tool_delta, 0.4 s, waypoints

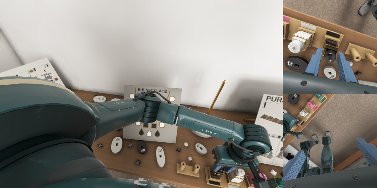R 410 210 10, 0 100 0, 74 0 -67, 110. L 293 534 187, -1 100 1, -99 -1 11, 32. Base. Head 42 42. Camera 623, 0 67 74, 100 0 0

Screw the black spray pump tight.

R500500500 L500501500500500500468 B500500500 E500500
